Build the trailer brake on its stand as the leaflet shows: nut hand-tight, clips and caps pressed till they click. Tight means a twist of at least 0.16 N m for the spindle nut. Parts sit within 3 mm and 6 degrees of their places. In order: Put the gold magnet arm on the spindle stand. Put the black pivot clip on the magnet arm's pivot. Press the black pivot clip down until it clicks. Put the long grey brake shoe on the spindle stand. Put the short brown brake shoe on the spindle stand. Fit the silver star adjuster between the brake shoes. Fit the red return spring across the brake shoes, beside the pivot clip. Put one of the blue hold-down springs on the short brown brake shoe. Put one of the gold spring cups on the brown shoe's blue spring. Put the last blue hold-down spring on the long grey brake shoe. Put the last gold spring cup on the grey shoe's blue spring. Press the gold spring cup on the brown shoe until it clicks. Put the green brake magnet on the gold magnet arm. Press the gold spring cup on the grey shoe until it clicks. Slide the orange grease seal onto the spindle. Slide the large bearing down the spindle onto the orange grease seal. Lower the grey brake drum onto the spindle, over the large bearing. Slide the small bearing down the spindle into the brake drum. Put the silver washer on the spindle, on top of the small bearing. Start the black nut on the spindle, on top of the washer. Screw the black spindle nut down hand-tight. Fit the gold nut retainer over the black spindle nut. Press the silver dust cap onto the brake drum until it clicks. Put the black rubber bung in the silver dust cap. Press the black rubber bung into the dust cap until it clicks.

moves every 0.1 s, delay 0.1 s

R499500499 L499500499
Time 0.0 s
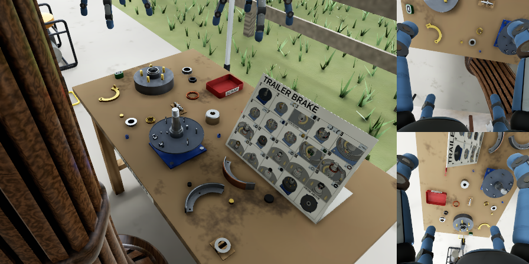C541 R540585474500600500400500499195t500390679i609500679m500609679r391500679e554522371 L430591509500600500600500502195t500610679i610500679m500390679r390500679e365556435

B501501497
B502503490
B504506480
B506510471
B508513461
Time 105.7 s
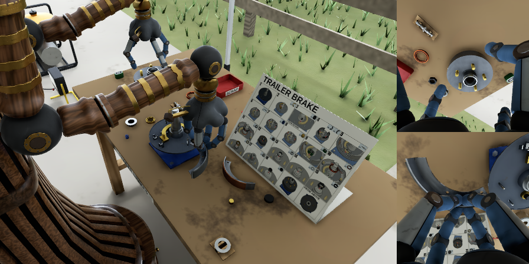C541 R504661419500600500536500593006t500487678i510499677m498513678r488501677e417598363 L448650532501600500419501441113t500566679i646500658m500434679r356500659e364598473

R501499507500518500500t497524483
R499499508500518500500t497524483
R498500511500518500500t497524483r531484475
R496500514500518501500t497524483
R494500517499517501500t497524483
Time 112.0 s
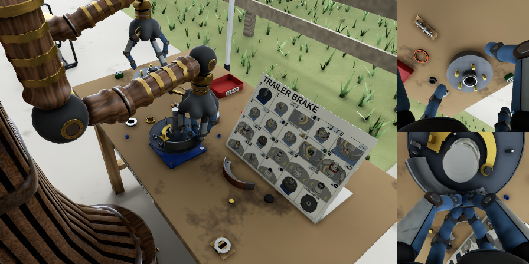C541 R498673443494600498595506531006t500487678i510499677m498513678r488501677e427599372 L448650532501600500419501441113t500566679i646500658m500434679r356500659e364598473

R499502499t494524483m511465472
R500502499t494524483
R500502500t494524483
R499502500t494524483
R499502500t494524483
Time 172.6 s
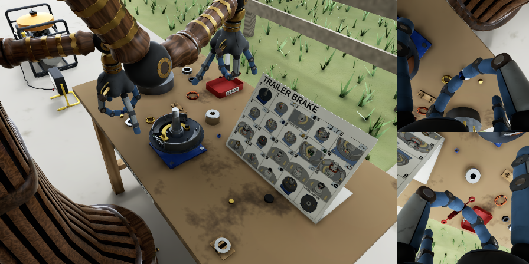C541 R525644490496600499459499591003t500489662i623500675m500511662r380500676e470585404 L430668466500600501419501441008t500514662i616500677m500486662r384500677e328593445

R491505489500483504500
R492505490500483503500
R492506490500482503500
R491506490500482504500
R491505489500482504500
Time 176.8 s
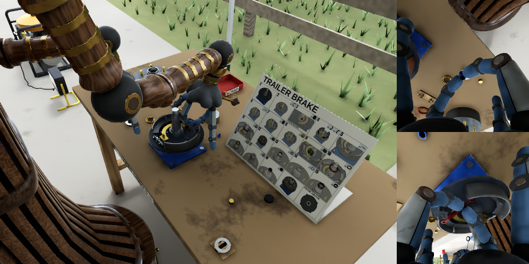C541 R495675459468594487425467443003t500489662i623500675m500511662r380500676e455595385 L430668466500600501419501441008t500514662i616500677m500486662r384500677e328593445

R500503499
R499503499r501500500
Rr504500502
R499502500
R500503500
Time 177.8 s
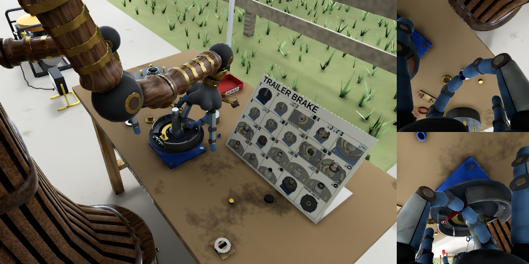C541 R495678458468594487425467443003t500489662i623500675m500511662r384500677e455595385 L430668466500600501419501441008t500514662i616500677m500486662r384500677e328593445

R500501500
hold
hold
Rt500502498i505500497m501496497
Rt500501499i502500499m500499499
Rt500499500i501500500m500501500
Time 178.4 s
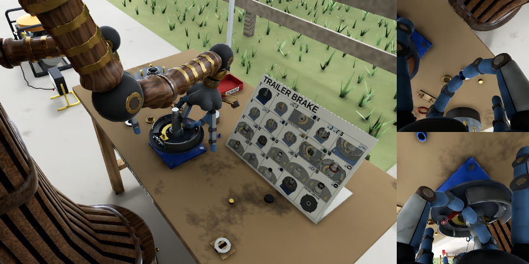C541 R495678459468594487425467443003t500489662i623500675m500511662r384500677e455595385 L430668466500600501419501441008t500514662i616500677m500486662r384500677e328593445

Rt500498500
Rt500497500m500502500
Rt500496500i510500493m500504500r486500493
Ri513500491m500504500r483500491
Rt500498501i513500491m500503501r483500490
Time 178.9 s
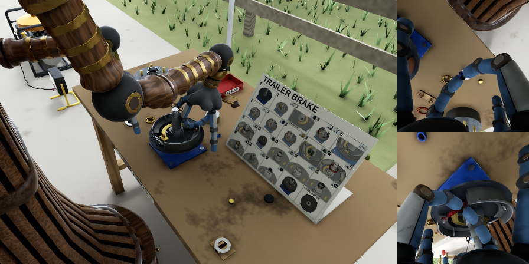C541 R495678458468594487425467443010t500485662i628500672m500514662r376500674e455595385 L430668466500600501419501441008t500514662i616500677m500486662r384500677e328593445

Ri513500490r489500492
Ri510500492r492500493
Ri507500494r492500493
Ri504500496r491500493
hold
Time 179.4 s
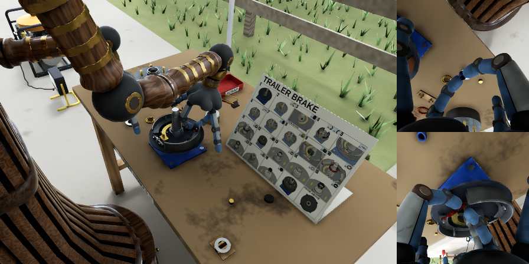C541 R495678458468594487425467443013t500484663i644500659m500516663r359500662e455595385 L430668466500600501419501441008t500514662i616500677m500486662r384500677e328593445

hold
R500497499r499500499 L502500500500501500500
R501494499 L505499500500503500500m501506496
R504490501 L510498500500505500500
R507486502 L514497501500506500500
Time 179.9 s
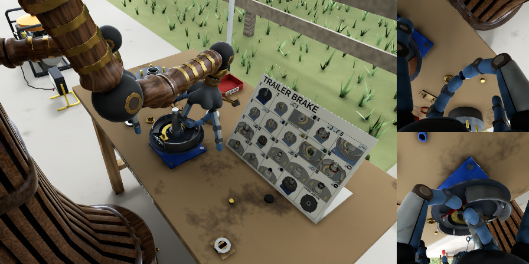C541 R495676458468594487425467443013t500484663i646500657m500516663r354500658e455595385 L432668467500600501417501444008t500514662i616500677m500486662r384500677e330593446

R511483504500501499500 L518496502500508500500
R513481505500502499500 L522495501500510500500
R513483505500504498500 L524494501499511500500
R514487506500506497500 L524494502499511500500
R514490506501509495500 L524495501500510500500
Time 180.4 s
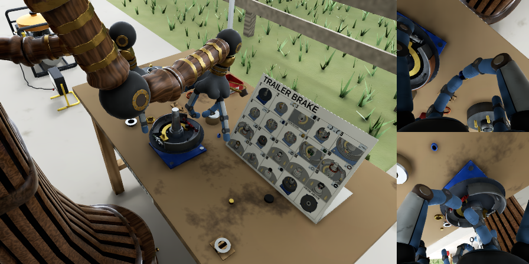C541 R502667461471595489421469446013t500484663i646500657m500516663r354500657e459593386 L444665467500600500409500459008t500514662i616500677m501486662r384500677e339596452

R513493507501511493500 L524498501500509500500
R512496506501513492500 L524500501499507500500
R512496506501514491500 L524502501499505500500
R512497506501514491500 L524504501
R512497507501514491500 L524507500500501499500
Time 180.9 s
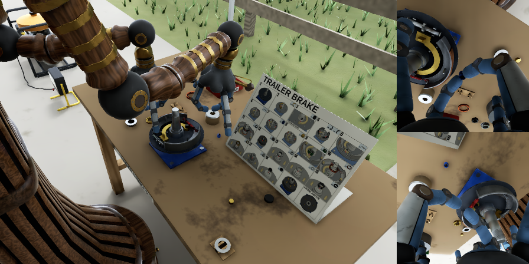C541 R511663465482598496408482466013t500484663i646500657m500516663r354500657e458594386 L458664468499600500404499472008t500514662i616500677m501486662r384500677e353598460

R512497507501513491500 L522509500
R511497506501513492500 L518510501
R510497506501511493500 L514510500
R508497505501509494500 L509510500
R505498503501507495500 L505508500
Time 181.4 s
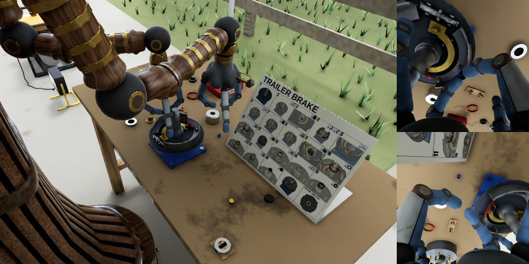C541 R518661469496600499401496489013t500484663i646500657m500516663r354500657e457594386 L468669468500600500404500473008t500514662i616500677m501486662r384500677e364599466

R503499501500504497500 L502506499
R501500501500502498500 L500503499
hold
hold
hold
Rt500502501i501500499m500498500r499500499
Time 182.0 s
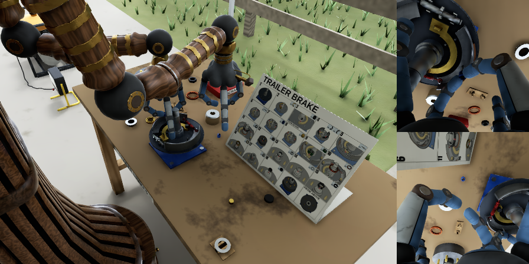C541 R520661469500600500400500495013t500484663i646500657m500516663r354500657e456594386 L469671468500600500404500473008t500514662i616500677m501486662r384500677e365598467

Ri496500504r504500504
Rt500502501i496500504
Rt500502501m500498500
Rt500502501i496500503m500498500r504500503
Rt500502501i496500503r504500503
Rt500502501i496500503m500498500r504500503
Rt500502501i496500503m500498500r504500503
Rt500502501i496500503r504500503
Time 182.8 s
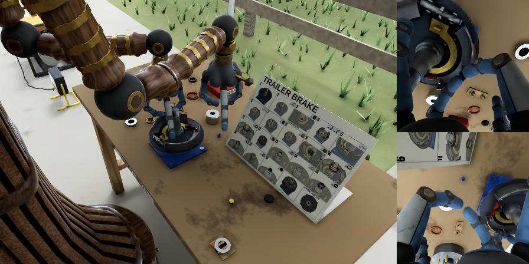C541 R520661469500600500400500495005t500488666i638500664m500512663r362500664e456594386 L469671468500600500404500473008t500514662i616500677m501486662r384500677e365598467

Rt500502501i496500503m500498500r504500503
Ri496500503m500498500r504500503
Ri496500503r504500503
Ri496500503m500498500r504500503
Ri495500503m500498500r505500503 L499501500
Ri495500503r505500503 L499502501
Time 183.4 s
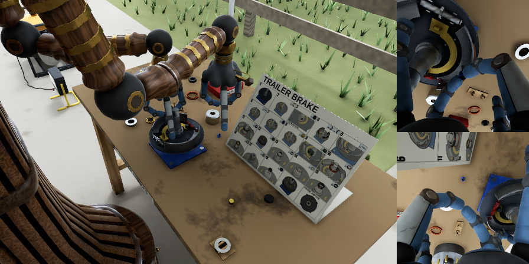C541 R520661469500600500400500495000t500490667i631500669m500509663r369500669e456594386 L469671468500600500404500473008t500514662i616500677m501486662r384500677e365598467

Ri495500503m500498500r505500503 L499503501
Ri495500503r505500503 L500503500
Ri495500503m500498500r505500503 L500503499
Ri495500503r505500503 L499503499
Ri495500503r505500503
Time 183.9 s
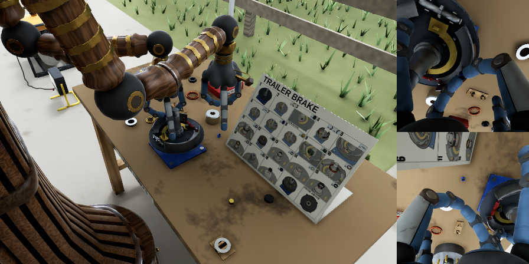C541 R520661469500600500400500495000t500490667i624500674m500508664r376500674e456594386 L469673468500600500404500473008t500514662i616500677m501486662r384500677e366598467

Ri495500502m500499501r505500502 L499502500m499505496
Ri495500502r505500502 L499503500
Ri495500502r505500502 L499503500
Ri495500502m500500501r505500502
Ri495500502m500501501r505500502 L499501499
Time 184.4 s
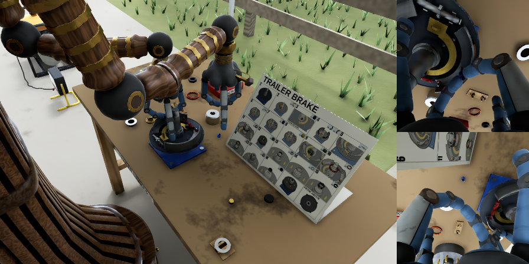C541 R520661469500600500400500495000t500490667i616500677m500507665r384500677e456594386 L469674468500600500404500473008t500514662i616500677m500486661r384500677e365598467

Ri495500502m500501501r505500502
Ri495500502m500501501r505500502
Rt500500502i485500505m500503504r515500505 Lt500498499m501504498
Ri485500505r515500505 Lt500499499m500501499
Ri485500504m500503504r515500504 Lt500501500m500499500
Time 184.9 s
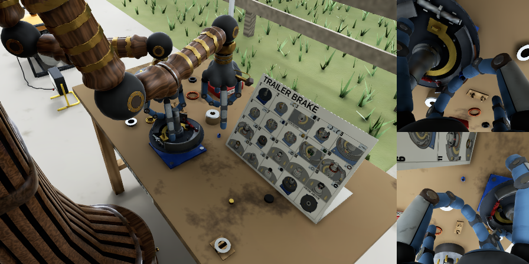C541 R520661469500600500400500495000t500490669i604500682m500509668r397500682e456594386 L469674468500600500404500473009t500514662i616500677m500486662r384500677e365598467

Rt500499501i484500503m500503504r516500503 Lt500501500m500499500
Ri484500503r516500503 Lt500502500m500498500
Ri484500502m500503504r516500502 Lt500503500
Ri484500501m500503503r516500501 Lt500503500m500498499
Rt500499502i484500501m500504504r516500501
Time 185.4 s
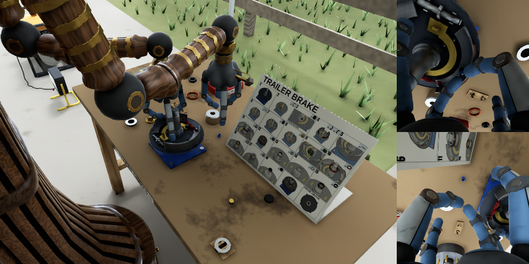C541 R520661469500600500400500495006t500489670i580500686m500514674r421500687e456594386 L469674468500600500404500473014t500517662i616500677m500483662r384500677e365598467

Rt500496505i484500500m500504504r516500500
Rt500494507i484500499m500504503r516500499
Rt500497503i484500499r516500499
Rt500501498i485500498r515500498
Rt500500499i486500498r515500498
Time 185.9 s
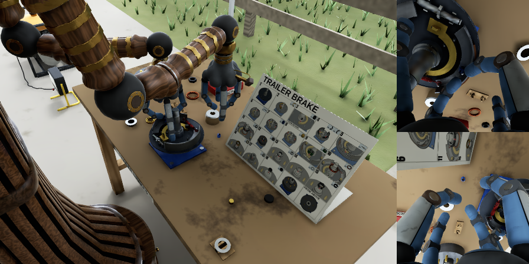C541 R520661469500600500400500495016t500484676i555500686m500519678r445500686e456594386 L469674468500600500404500473016t500518662i616500677m500482661r384500677e365598467

Rt500501498i487500498r514500497
Rt500495504i489500498r512500498
Ri489500498r511500498 L499500500t500504500i504500498m500497500r496500498
R499501499i490500498r510500498 L499496500t500505500i516500491m500496501r485500492
R499503499i490500498r510500498 L499492500i519500489r480500488
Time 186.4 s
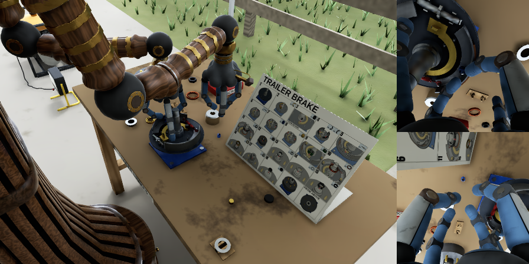C541 R520661469500600500400500495019t500481679i537500683m500519678r465500683e456594386 L469674468500600500404500473020t500520662i618500676m500481661r382500676e365598467

R499505499i490500498r510500498 L496488501i518500488r480500488
R500506500i490500498r510500497 L492486503i515500489m500499501r484500489
R500507500i491500498r508500498 L486486507i511500492m500499501r490500492
R499508500 L480489511i507500494
R499510499 L474494515r497500497
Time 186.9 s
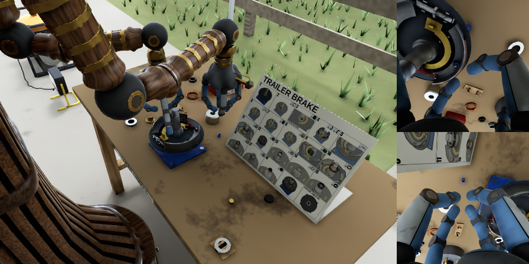C541 R520664469500600500400500495019t500480679i522500680m500519678r479500680e456594387 L465666471501600500404501473025t500523662i645500659m500478663r357500660e362599465

R500512499 L469499516i502500498r497500497
R500514499 L466502518i505500496r497500497
R500515500 L466503518r497500497
R499517500 L467502518i503500497r497500497
R499517500 L467502518r497500497
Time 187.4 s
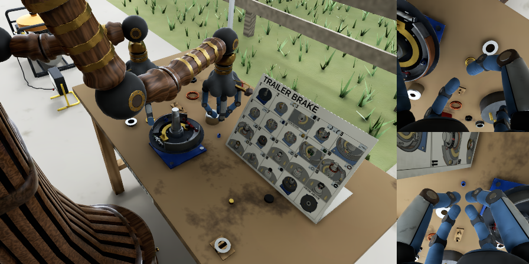C541 R520671469500600500400500495019t500480679i520500679m500519678r480500679e457594387 L448666481501600499404500473025t500523662i646500658m500478663r360500663e348598458

R499517499 L468506518r497500497
R499517499 L469510517r494500494
R499516499 L471514517
R499515499 L473517517
R499514499 L474521516
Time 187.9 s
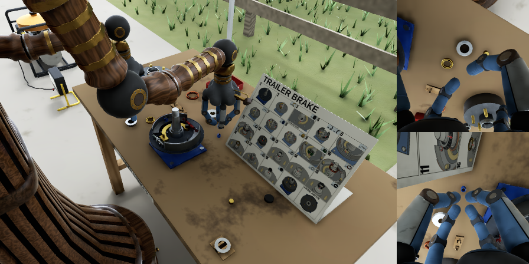C541 R520680469500600500400500495019t500480679i520500679m500519678r480500679e457594388 L432670491500600499404500473025t500523662i646500657m500478663r360500663e337596451

R500513499 L474523515
R500511498 L477526514
R500509499 L481526511
R499508499 L486525507
R499506499 L490522505
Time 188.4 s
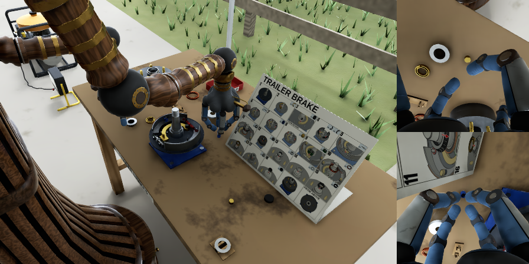C541 R520687469500600500400500495019t500480679i520500679m500519678r480500679e458593388 L420684499500600499404500473025t500523662i646500657m500478663r360500663e332594448

R499504499 L495516502
R499503499 L498511500
L499506499
hold
hold
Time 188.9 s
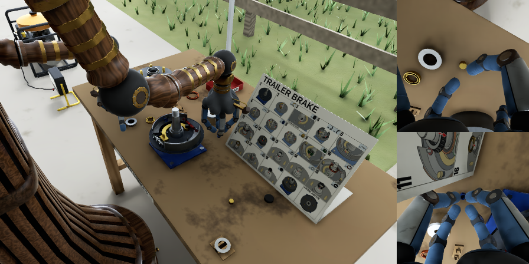C541 R520688469500600500400500495019t500480679i520500679m500519678r480500679e458593388 L418690500500600500404500473025t500523662i646500657m500478663r360500663e332594449

hold
R500501499 L500502500
R500503499 L500504500
R500504500 L499506500
R499504500 L499506500
R499504499 L499506500
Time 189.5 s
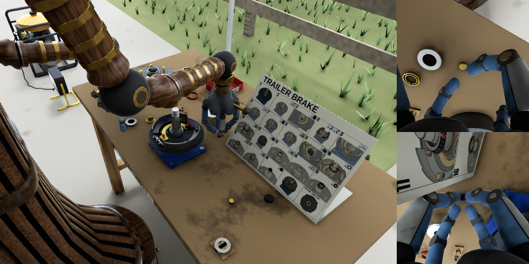C541 R521689469500600500400500495019t500480679i520500679m500519678r480500679e459593389 L419691500500600500404500473025t500523662i646500657m500478663r360500663e332594449

R499504499 L499506499
R499504499 L499506499
R499504499 L500506499
R499504499 L500506500
R499504500 L499506500
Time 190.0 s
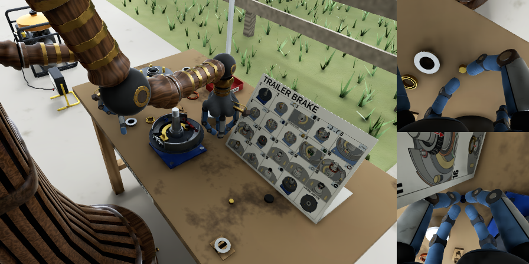C541 R520691468500600500400500495019t500480679i520500679m500519678r480500679e459593389 L419694500500600500404500473025t500523662i646500657m500478663r360500663e333595449

R499505500 L499506499
R499505499 L500506499
R499504499 L500506499
R499503499 L499505499
R499503500 L499504500
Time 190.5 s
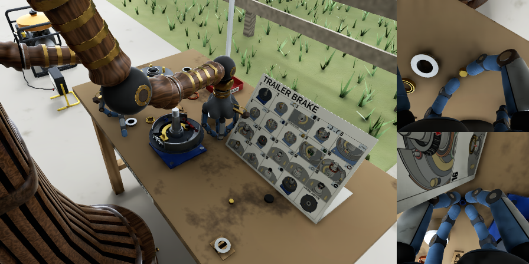C541 R520694468500600500400500495019t500480679i520500679m500519678r480500679e460593389 L419697500500600500404500473025t500523662i646500657m500478663r360500663e334595450

R499503500 L499504500
L500504499
L499503499
L499503499
Lr493500494
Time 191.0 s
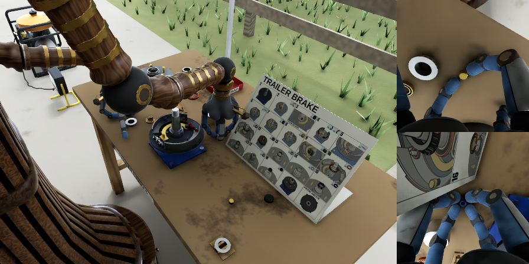C541 R520694469500600500400500495019t500480679i520500679m500519678r480500679e460593390 L419699500500600500404500473025t500523662i646500657m500478663r360500663e334595450

L499500499t500500501r493500493
Lr495500496
L499501500r497500497
hold
Lr499500499
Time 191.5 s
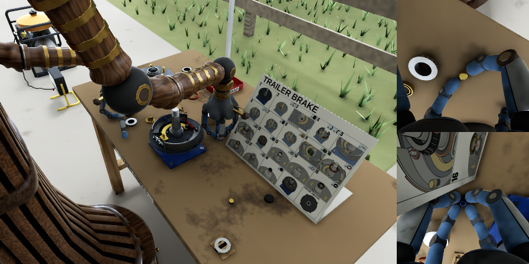C541 R520694469500600500400500495019t500480679i520500679m500519678r480500679e460593390 L419699500500600500404500473025t500523663i646500657m500478663r355500659e334595450

hold
Lt500498500m500502500
Lt500495500m500505500
hold
L499502499t500495500m500505500
Lt500495500m500505500
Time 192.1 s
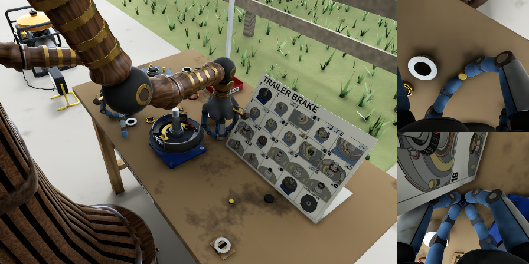C541 R520694469500600500400500495019t500480679i520500679m500519678r480500679e460593390 L419699500500600500404500473016t500518663i646500657m500482663r354500657e334595450

Lt500495500m500505500
Lt500500499i499500501m500502498r501500501
L499502499t500498497i494500505m500504496r505500504
Li493500506m500505495r507500506
Lt500497498i492500506m500506497r508500506
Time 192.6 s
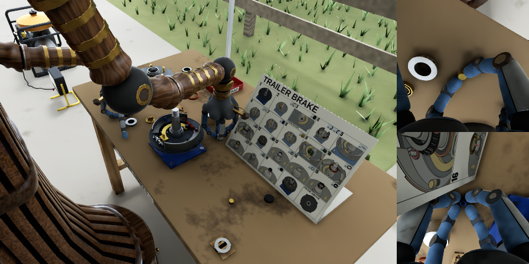C541 R520694469500600500400500495019t500480679i520500679m500519678r480500679e460593390 L419699500500600500404500473012t500516662i643500660m500484662r357500660e334595450

Li492500506m500504498r508500506
Lt500498499i492500506m500503499r508500506
Li492500506m500503498r508500506
Lt500497498i492500505m500504497r508500506
Li492500505m500505497r508500506
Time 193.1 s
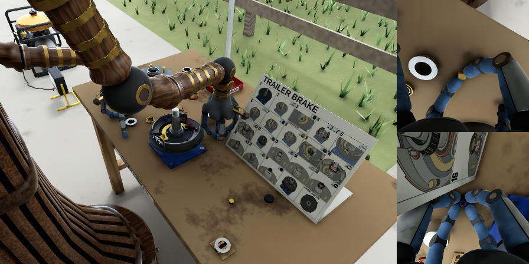C541 R520694469500600500400500495019t500480679i520500679m500519678r480500679e460593390 L419699500500600500404500473012t500516662i636500666m500484662r363500665e334595450

Li492500505
Li492500505r508500505
Lt500496498i492500505r508500506
hold
hold
L499502499
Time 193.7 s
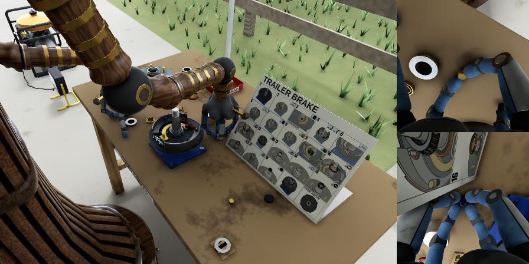C541 R520694469500600500400500495019t500480679i520500679m500519678r480500679e460593390 L419699500500600500404500473011t500515662i634500667m500484662r364500666e334595450

L499500499
L499498499i492500505r505500504
L499496500i492500505
L499494500500500500500i492500505
L499493500t500497498i491500505
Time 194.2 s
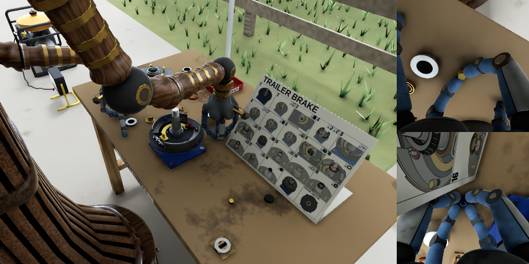C541 R520694469500600500400500495019t500480679i520500679m500519678r480500679e460593390 L419697500500600500404500473011t500515663i627500671m500484662r371500671e334595450

L499492499t500499499i495500502m500503499r497500498
L499492499i502500499m500502499r494500496
L500492499i508500496r493500495
L499492500i509500495r494500495
L499495500
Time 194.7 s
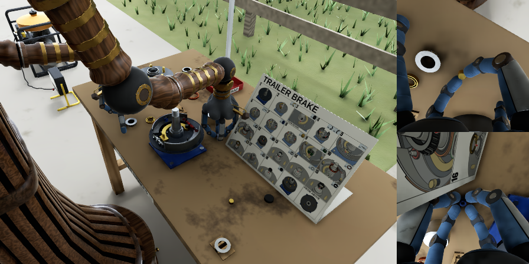C541 R520694469500600500400500495019t500480679i520500679m500519678r480500679e460593390 L419693500500600500404500473012t500516663i624500673m500484663r368500669e333594449

Li504500497m500503498r495500496
hold
hold
Rt500503500i498500500m500498500r502500500
hold
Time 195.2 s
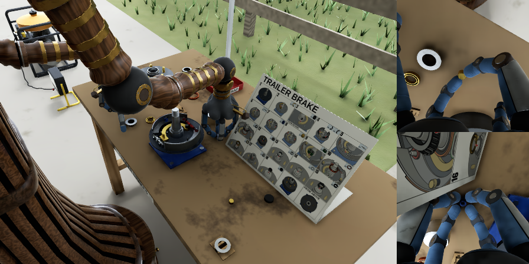C541 R520694469500600500400500495019t500481679i520500679m500519678r480500679e460593390 L419691500500600500404500473012t500516663i630500669m500484663r367500668e332594449

Rt500503500r502500500
Rt500503500i497500499m500498500r503500499
Rt500503499m500498500r503500499
Rt500503499i497500499r503500499
Rt500503499i497500499m500498500r503500499
